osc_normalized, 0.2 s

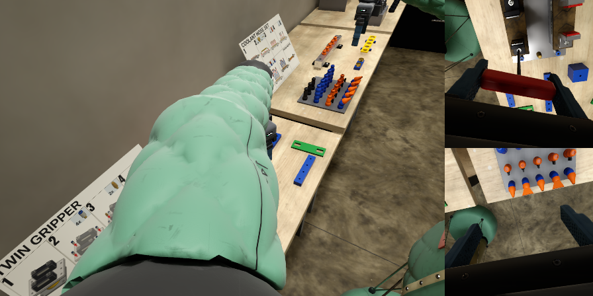R 512 -671 318, 0 0 -100, 0 -100 0, 110. L 599 7 262, 0 0 -100, 92 -39 0, 83. Base. Camera 376 408 738, 45 -56 -70, -83 -54 -11

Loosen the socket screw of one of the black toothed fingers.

[-0.003, -0.002, 0.000, 0.000, 0.000, 0.000, -1.00, -0.004, -0.003, 0.030, -0.001, 0.001, -0.036, -0.09, 0.000, 0.000, 0.000]
